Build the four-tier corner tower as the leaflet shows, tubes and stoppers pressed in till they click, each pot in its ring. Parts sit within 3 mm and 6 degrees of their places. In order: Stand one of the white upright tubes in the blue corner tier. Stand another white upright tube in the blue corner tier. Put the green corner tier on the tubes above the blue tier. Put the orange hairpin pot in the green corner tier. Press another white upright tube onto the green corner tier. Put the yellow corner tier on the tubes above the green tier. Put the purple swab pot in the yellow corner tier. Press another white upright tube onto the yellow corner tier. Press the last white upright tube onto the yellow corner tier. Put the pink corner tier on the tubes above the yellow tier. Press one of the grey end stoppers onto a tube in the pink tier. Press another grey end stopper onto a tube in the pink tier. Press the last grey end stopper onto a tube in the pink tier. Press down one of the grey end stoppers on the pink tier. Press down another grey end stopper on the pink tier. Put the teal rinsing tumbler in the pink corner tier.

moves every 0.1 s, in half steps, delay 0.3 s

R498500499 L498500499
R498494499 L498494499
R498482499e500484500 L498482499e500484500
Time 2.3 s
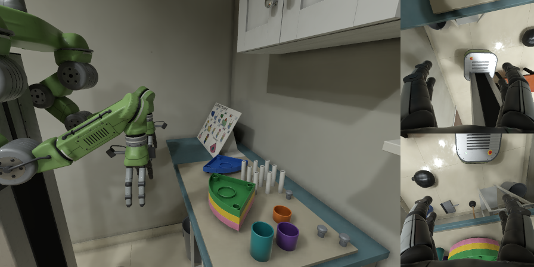C517 R447586385498600499492501600126t518426647i518574647m482574647r482426647e378550363 L436584462501600503505503400126t518574647i518426647m482426647r482574647e362550460

R498466499e500468500 L498466499e500468500
R498452499e500456500 L498452499e502458501
R498448499e500454500 L497448501e502454501
R498448499e500454500 L498448499e500454500
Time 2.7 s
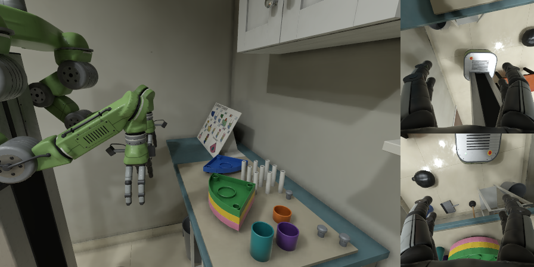C517 R447584385498600499492501600126t518426647i518574647m482574647r482426647e378549363 L436582462501600502505502400126t518574647i518426647m482426647r482574647e362548460

R500450500e500456500 L500450500e500454500
R499454502e500454500 L500454500e500454500
R497452501e500454500 L498454499e500454500
R498452499e498454499 L498452499e500454500
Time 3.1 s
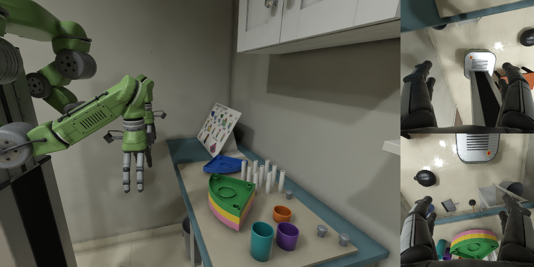C517 R447573385499600499492501600126t518426647i518574647m482574647r482426647e378539363 L436571462501600503505503400126t518574647i518426647m482426647r482574647e363539460

R498458499e500456500 L498458499e498454499
R498472499e500468500 L498472499e498466499
hold
hold
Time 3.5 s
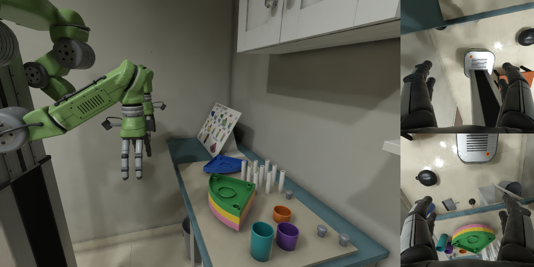C517 R447563385498600499492501600126t518426647i518574647m482574647r482426647e379527363 L436561462501600502505502400126t518574647i518426647m482426647r482574647e363527460

hold
hold
hold
Lt500503499i500497499m500497499r500503499
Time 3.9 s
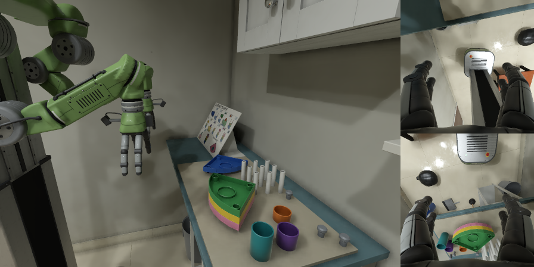C517 R447561385498600499492501600126t518426647i518574647m482574647r482426647e378525363 L436560462501600503505502400126t518574647i518426647m482426647r482574647e362525460

Lt500511494i500489495m500489495r500511495
Lt500520487i500480488m500480488r500520488
Lt500523483i500476484m500476484r500524484
Lt500516486i500481486m500481486r500519486
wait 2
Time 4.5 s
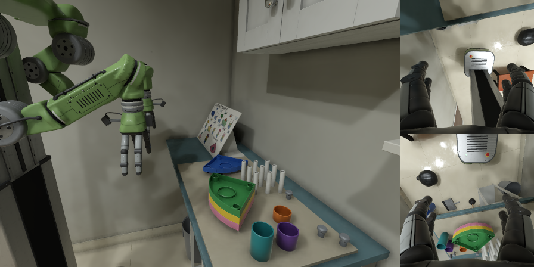C517 R447561385498600499492501600126t518426647i518574647m482574647r482426647e378525363 L436560462501600503505502400126t518585641i518416642m482416642r482584642e362525460

Li500499499m500499499r500501499
hold
Rt500497499i500503499m500503499r500497499
Rt500489494i500511494m500511494r500489494
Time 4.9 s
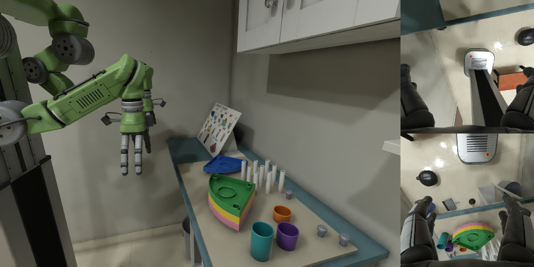C517 R447561385498600499492501600126t518426647i518574647m482574647r482426647e378525363 L436560462501600503505502400126t518600627i518398629m482398629r482602629e362525460

Rt500480487i500521488m500521488r500479488
Rt500477483i500524484m500524484r500476484
Rt500483486i500519487m500519487r500481487
Rt500492492
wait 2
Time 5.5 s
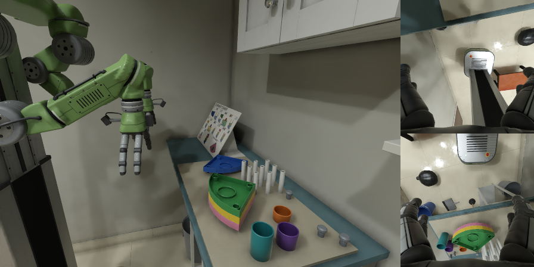C517 R447561385498600499492501600126t518407635i518592637m482592637r482408637e378525363 L436560462501600503505502400126t518600627i518398629m482398629r482602629e362525460

hold
B503498502
B511493505
B522486510
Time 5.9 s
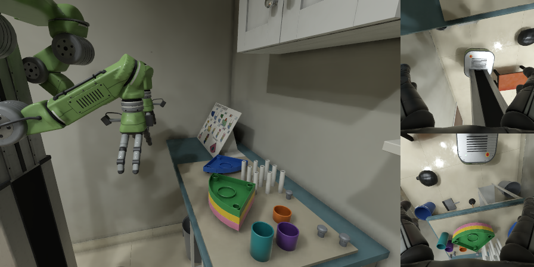C517 R447561385498600499492501600126t518399627i518602629m482602629r482398629e378525363 L436560462501600503505502400126t518600627i518398629m482398629r482602629e362525460

B532479514
B541474519
B548470522
B554467524
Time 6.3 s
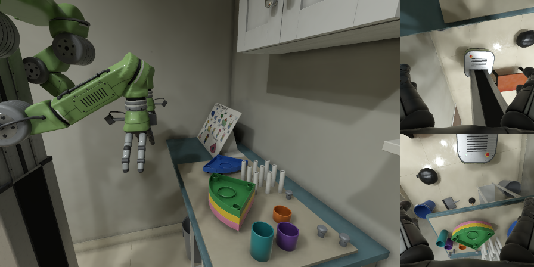C517 R454560384499600499489501599126t518399627i518602629m482602629r482398629e388525359 L441559460501600502507502400126t518600627i518398629m482398629r482602629e369525456

B556465526
B558464527
B557464526
B554466524
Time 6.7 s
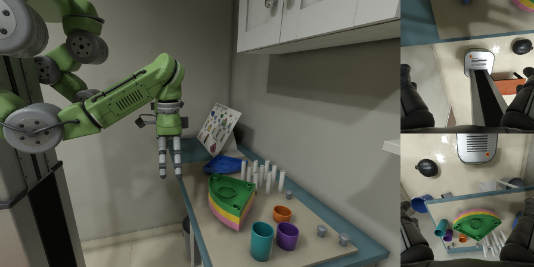C517 R477561379498600499483501599126t518399627i518602629m482602629r482398629e406525352 L459559454500600503513503401126t518600627i518398629m482398629r482602629e383525448

B549469523
B542474520
B534479516
B524485511
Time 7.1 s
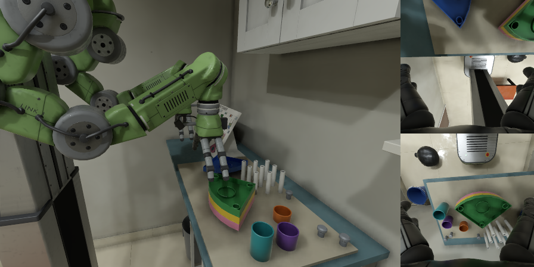C517 R506561375498600499475500597126t518399627i518602629m482602629r482398629e441525342 L482560449500600503521503402126t518600627i518398629m482398629r482602629e409525435

B514491506
hold
hold
hold
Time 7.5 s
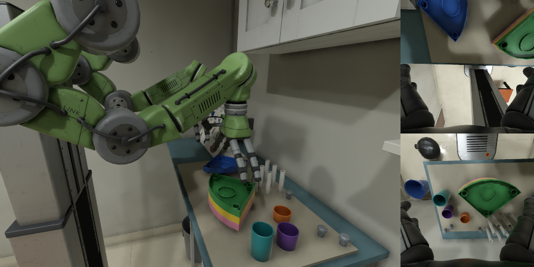C517 R519562375498600499472500596126t518399627i518602629m482602629r482398629e455525339 L493560447500600503525503403126t518600627i518398629m482398629r482602629e419525431

hold
hold
hold
L503500499
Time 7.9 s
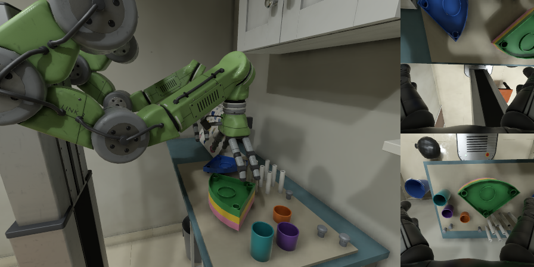C517 R517561375499600499472501596126t518399627i518602629m482602629r482398629e455525339 L491559448500600503525502403126t518600627i518398629m482398629r482602629e419525431

hold
hold
hold
L509502499501488498500t500494505i500506504m500506504r500494504
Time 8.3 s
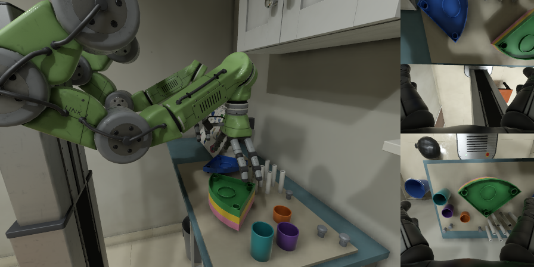C517 R518561375498600499472501596126t518399627i518602629m482602629r482398629e455525339 L492560448500600503525503403126t518600627i518398629m482398629r482602629e420525431

L525506497499474497500t500489510i500512508m500512508r500488508
L544510491498460495500t500488510i500513508m500513508r500487508
L558510488498450493500t500488509i500512507m500512507r500488507
L568510485497440492500t500488508i500510506m500510506r500490506
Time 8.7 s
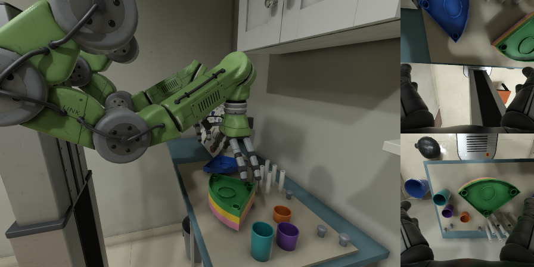C517 R518561375498600499472501596126t518399627i518602629m482602629r482398629e455525339 L494560448501600503533502406126t518595632i518403632m482403632r482597632e422526432

L570508486497434492500t500489507i500512508m500512508r500488508e557522509
L574508485495432492500t500490506i500510507m500510507r500490507e557516507
L574506485493432491500t500492504i500510506m500510506r500490506e557514507
L574504485493432491500t500493502i500512503m500512503r500488503e556512504
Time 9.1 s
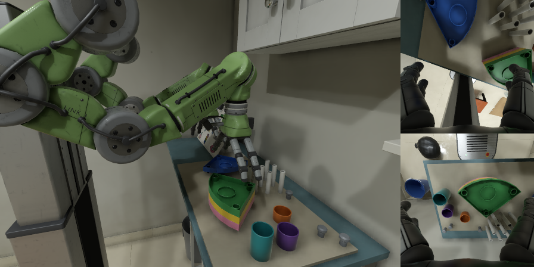C517 R518561375498600499472501596126t518399627i518602629m482602629r482398629e455525339 L507562445504600502568498427126t518580643i518417641m482417641r482583641e433532434

L571504486493432491500t500494500i500513501m500513501r500487501e552508503
L571504486491432490500t500496499i500512500m500512500r500488500e551504502
L571502488490432492500t500496500i500511500m500511500r500489500e552508503
L573502489488432491500t500494500i500512500m500512500r500488500e557514502
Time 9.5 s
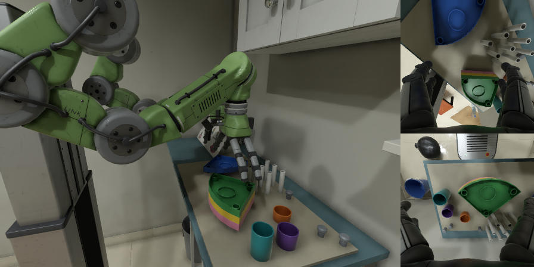C517 R518561375498600499472501596126t518399627i518602629m482602629r482398629e455526339 L522564443508600500594492468121t518570647i518432647m482432647r482568647e445533435

L573504489488432491500t500491500i500512500m500512500r500488500
L572506491486432491500t500490500i500512500m500512500r500488500
L570508490486432491500t500491500i500512500m500512500r500488500
L572510491486432492500t500491500i500512500m500512500r500488500
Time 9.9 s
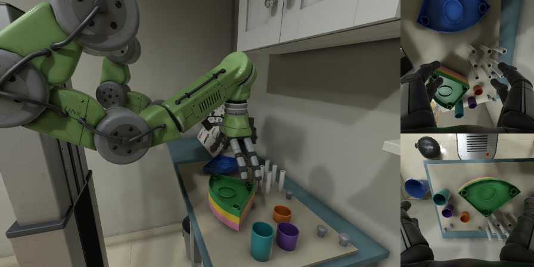C517 R518561375498600499472501596126t518399627i518602629m482602629r482398629e455526339 L535565441512599498599488511103t518564647i518445647m482445647r482555647e454535435

L574514491484432492500t500491500i500512500m500512500r500488500
L571518493482434491500t500490500i500512500m500512500r500488500
L569524494482434491500t500490500i500512500m500512500r500488500
L567528493481434493500t500490500i500512500m500512500r500488500
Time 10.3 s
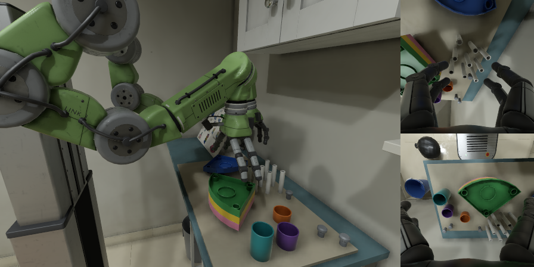C517 R518561375498600499472501596126t518399627i518602629m482602629r482398629e455526339 L552568438519598495578488562073t518550647i518461647m482461647r482539647e469537435

L565532492481436493500t500489500i500506500m500505500r500494500
L554536493483444494500t500488500i500505500m500505500r500495500
L542538490485454494500t500488500i500504500m500504500r500496500
L526536493491472495500t500498500i500502500m500502500r500498500
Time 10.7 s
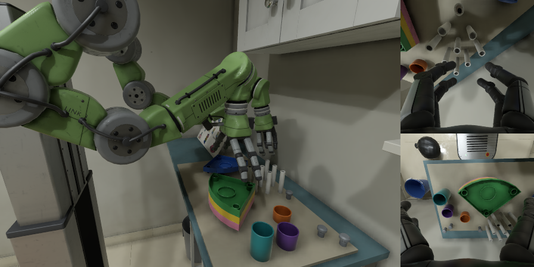C517 R518561375498600499472501596126t518399627i518602629m482602629r482398629e455526339 L564573436524597493545495589050t518539647i518473647m482473647r482527647e475537435

L512532496t500491497i500516495m500516495r500484495
L503524499t500497500i500501500m500501500r500499500
L498514499t500494499i500505499m500506499r500495499
Lt500487497i500514495m500514495r500486495
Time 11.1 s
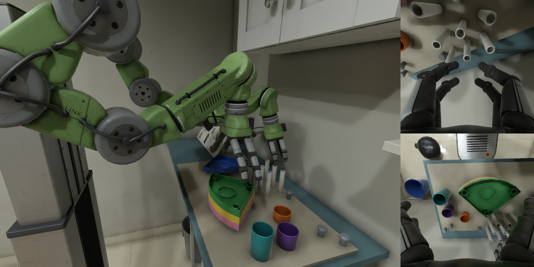C517 R518561375498600499472501596126t518399627i518602629m482602629r482398629e455526339 L573581433528596493520502598035t518528647i518477647m482477647r482523647e480537434

Lt500499500i500496501m500496501r500504501
L497498501i500492502r500508502
hold
hold
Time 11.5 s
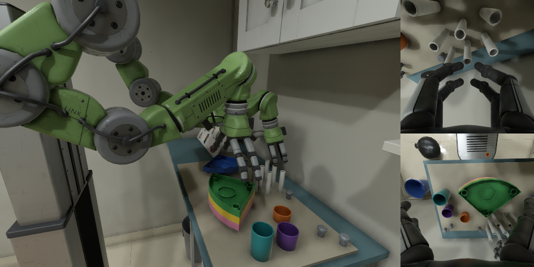C517 R518561375498600499472501596126t518399627i518602629m482602629r482398629e455526339 L573584433529595492520502598010t518516644i518490643m482490643r482510643e480538434

Lt500501501
L496498500
hold
hold
hold
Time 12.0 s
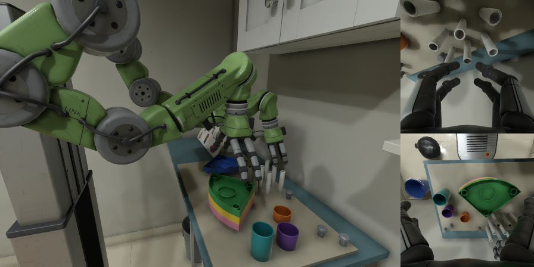C517 R518561375498600499472501596126t518399627i518602629m482602629r482398629e455526339 L573584433529595492520502598028t518523647i518478646m482478646r482522646e479538434

L498512499
L501524498
L501530498
L501524498t500496499i500502500m500502500r500498500
L500516500t500494499i500508500m500504500r500492500
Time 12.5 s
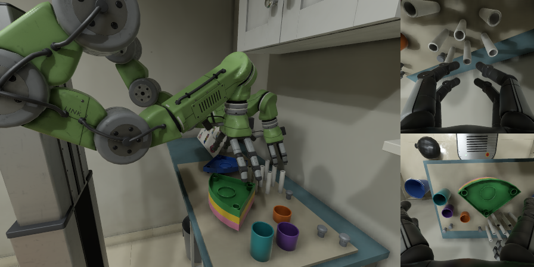C517 R518561375498600499472501596126t518399627i518602629m482602629r482398629e455526339 L573584433529595493520502598029t518523647i518478646m482478646r482522646e479538434

L497508501t500495500i500509500m500505500r500491500
L497502501t500496500i500504500m500504500r500496500
Lt500496500i500504500m500505500r500496500
Lt500495500m500504500
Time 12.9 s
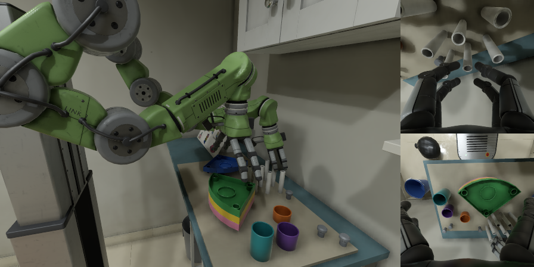C517 R518561375498600499472501596126t518399627i518602629m482602629r482398629e455526339 L573590433529595493520502598020t518519646i518482646m482481646r482518646e479539434

Lt500495498i500508497m500508497r500492497
Lt500483492i500527486m500525488r500475487
Lt500472483i500541472m500537475r500462474
Lt500470481i500543469m500534475r500466474
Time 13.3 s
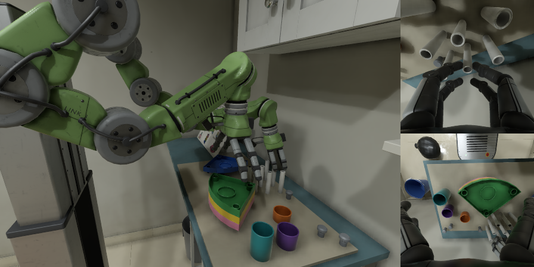C517 R518561375498600499472501596126t518399627i518602629m482602629r482398629e455526339 L573590433529595493520502598014t518515647i518485647m482485646r482514646e479539434

Lt500469481i500543469m500534475r500466475
L496494500t500469481i500544469
L496488500i500544468r500466475
L497476501i500545468m500535474
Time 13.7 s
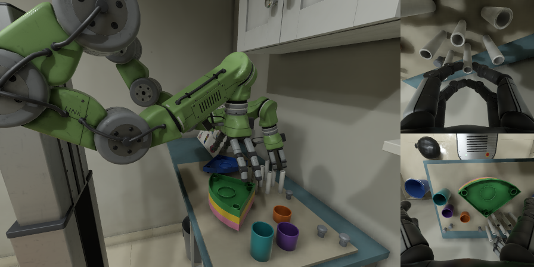C517 R518561375498600499472501596126t518399627i518602629m482602629r482398629e455526339 L573590433529595493520502598010t518513645i518487645m482494642r482504642e479539434

L497464503
L488446508500494500500
L480430514500488500500
L464416523500482500500
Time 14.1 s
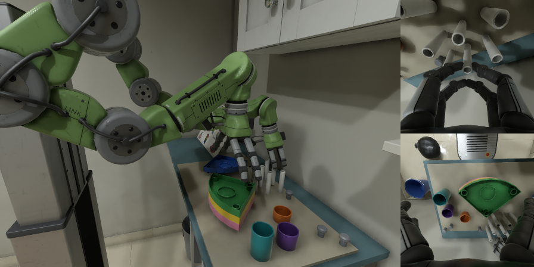C517 R518561375498600499472501596126t518399627i518602629m482602629r482398629e455526339 L573587433529595492520502598009t518513645i518487645m482494642r482503642e479538434

L451408535499478502500i500544468m500534475
L437414547499476502500
L432424556499476502500
L428442567499478502500
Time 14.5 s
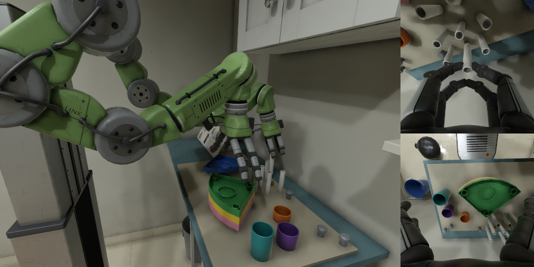C517 R518561375498600499472501596126t518399627i518602629m482602629r482398629e455526339 L568572437530595495510502599009t518513645i518487645m482494642r482504642e476538435

L427456575499478502500
L432482583501478503500
L436502589501478503500
L438518592501480503500
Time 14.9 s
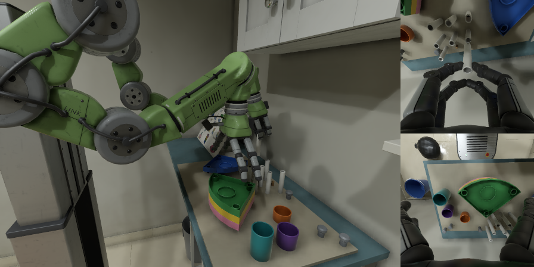C517 R518561375498600499472501596126t518399627i518602629m482602629r482398629e455526339 L556559447531595499496502600009t518513645i518487645m482494642r482503642e471538438

L434526590499480502500
L432532590501480503500
L432536590501480503500
L433542586502482501500
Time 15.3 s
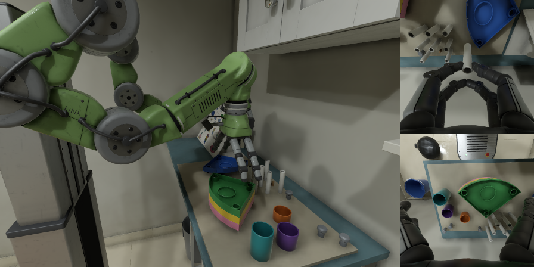C517 R518561375498600499472501596126t518399627i518602629m482602629r482398629e455526339 L542559467531595504479503598009t518513645i518487645m482494642r482503642e461541445

L435548580502482501500
L446554563502484501500
L460554545500488500500
L476548525
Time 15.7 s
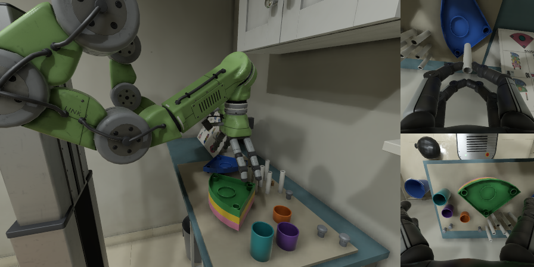C517 R518561375498600499472501596126t518399627i518602629m482602629r482398629e455526339 L528567486529595508466503594009t518513645i518487645m482494642r482503642e452546448

L486538510
L494524500502500501500
L497510497
L499502497
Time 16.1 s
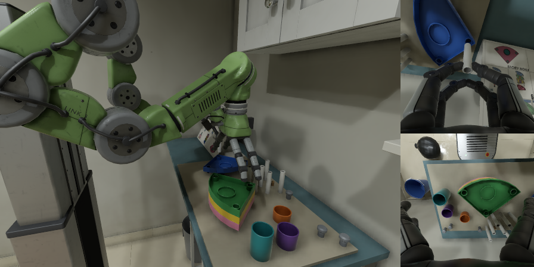C517 R518561375498600499472501596126t518399627i518602629m482602629r482398629e455526339 L521578495529595509460503592009t518513645i518487645m482494642r482503642e447550447

hold
hold
hold
hold
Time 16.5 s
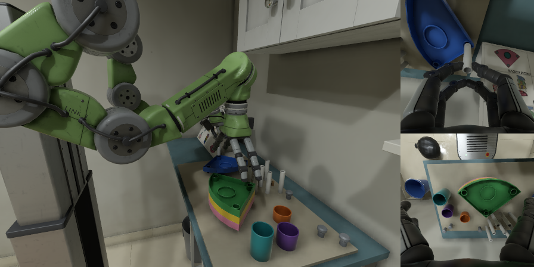C517 R518561375498600499472501596126t518399627i518602629m482602629r482398629e455526339 L521580494528595510460502592009t518513645i518487645m482494642r482503642e446550447

hold
L499498497
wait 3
L499500497
L501504498
L501506498
L501508498
L499508497
L499508497
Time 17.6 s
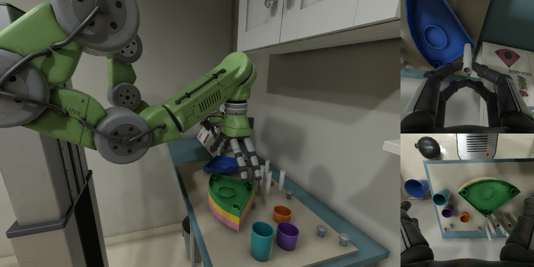C517 R518561375498600499472501596126t518399627i518602629m482602629r482398629e455526339 L521581494528595510460502592009t518513645i518487645m482494642r482503642e446551447

L498508499
L498508499
L498508499
L498508499
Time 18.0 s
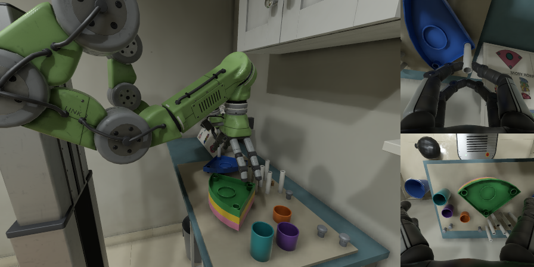C517 R518561375498600499472501596126t518399627i518602629m482602629r482398629e455526339 L521583494528595510460502592009t518513645i518487645m482494642r482503642e446551446

L498510499
L499510497
L499510497
L499508497
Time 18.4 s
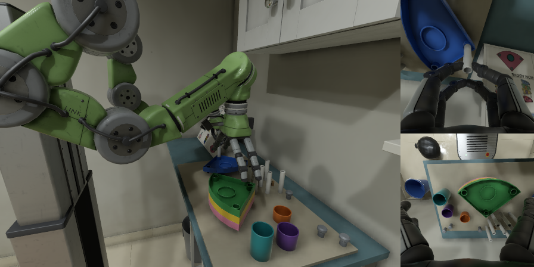C517 R518561375498600499472501596126t518399627i518602629m482602629r482398629e455526339 L521585494528595510460502592009t518513645i518487645m482494642r482503642e446551446

hold
L498498499
hold
hold
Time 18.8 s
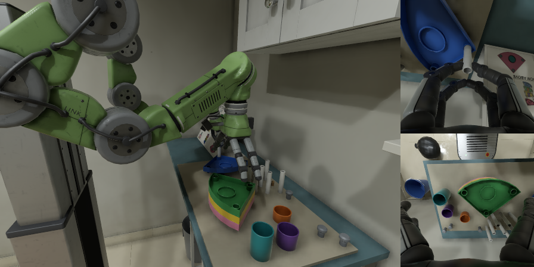C517 R518561375498600499472501596126t518399627i518602629m482602629r482398629e455526339 L521587494528595510460502592009t518513645i518487645m482494642r482503642e445552446

hold
hold
hold
Lt500479489i500532482m500524485r500476485
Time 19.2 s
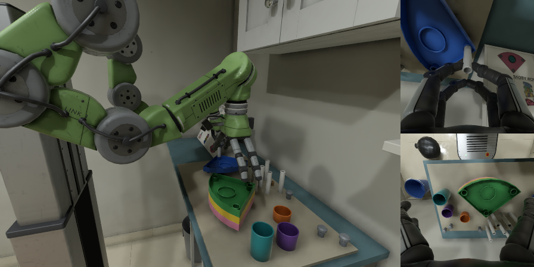C517 R518561375498600499472501596126t518399627i518602629m482602629r482398629e455526339 L522587494528595510460502592009t518513645i518487645m482494642r482503642e445552446

L499500497t500495498i500508497m500506497r500494497
Lt500501500i500499500m500499500r500501500
Lt500501500i500499500m500499500r500501500
Lt500501500i500499500m500499500r500501500
Lt500502500i500498500m500499500r500501500
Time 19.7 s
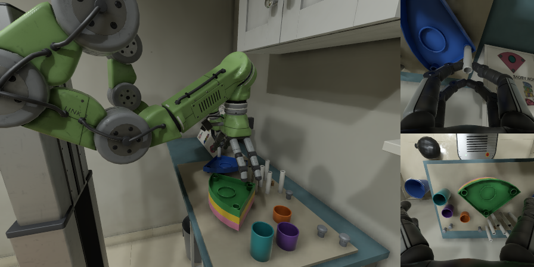C517 R518561375498600499472501596126t518399627i518602629m482602629r482398629e455526339 L521587494528595510460502592012t518515646i518486646m482493643r482505643e445552446

Lt500506500i500494500m500492501r500510501
L498496499t500508500i500493500m500490502r500513502
L498480499t500505501m500490503r500513503
L499460497m500493502
L507444481501508498500t500499501i500499501r500505502
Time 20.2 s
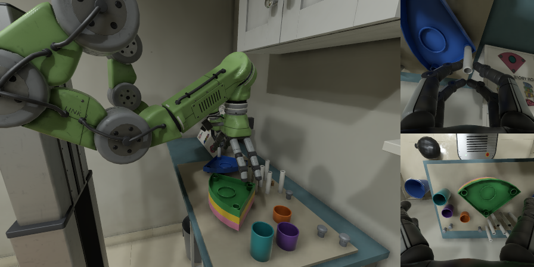C517 R518561375498600499472501596126t518399627i518602629m482602629r482398629e455526339 L522587494528595510460502592018t518518646i518483646m482490643r482508643e445552446

L517438461499516497500t500499500m500497501
L526452437499522497500
L533470418499526497500
L539484408500528496500m500499500
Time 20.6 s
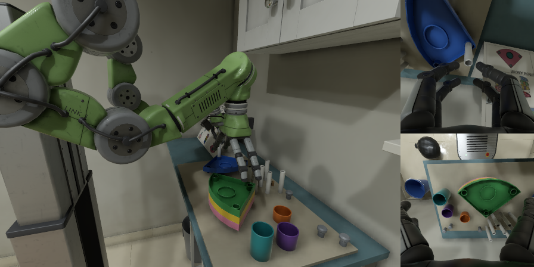C517 R518561375498600499472501596126t518399627i518602629m482602629r482398629e455526339 L523578492530595509464502593029t518523647i518478646m482479646r482521646e447550446

L540490406500528494500
L539500403500528494500
L539506403500528494500
L537512403500528494500
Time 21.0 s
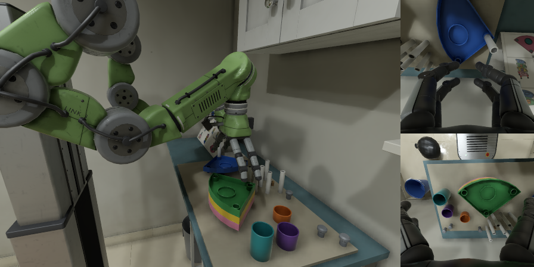C517 R518561375498600499472501596126t518399627i518602629m482602629r482398629e455526339 L529573478532594504479503598028t518522647i518478647m482478647r482522647e449549444

L533518406500526494500
L530524421500522494500
L525530439500518494500
L517532461
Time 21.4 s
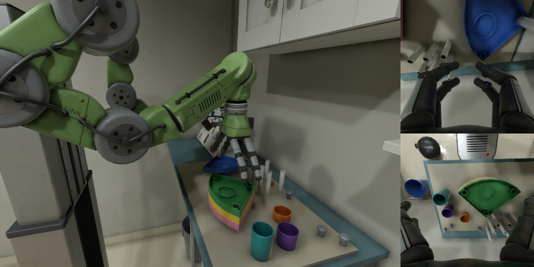C517 R518561375498600499472501596126t518399627i518602629m482602629r482398629e455526339 L538575456536593498501502600028t518522647i518478647m482478647r482522647e449551438

L508528479499504497500
L503520493
L499510497
L498504499
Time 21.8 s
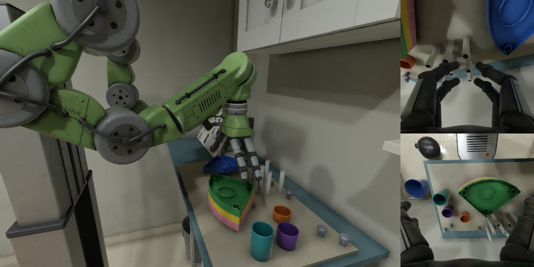C517 R518561375498600499472501596126t518399627i518602629m482602629r482398629e455526339 L543580445539592494511501599028t518522647i518478647m482477647r482522647e449552436

hold
hold
hold
L499516502
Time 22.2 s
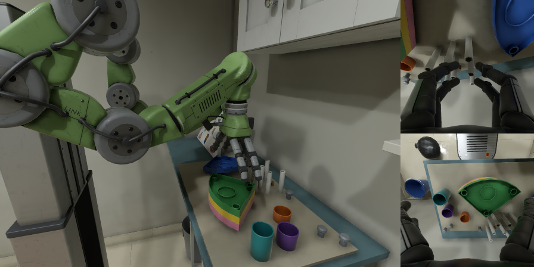C517 R518561375498600499472501596126t518399627i518602629m482602629r482398629e455526339 L543583444539592494512502599028t518522647i518478647m482477647r482522647e448553436

L499530504
L497532503
L497524501t500497500i500504500m500503500r500497500
L497516501t500495500i500506500m500505500r500495500
L497510501501500498500m500505500r500495500
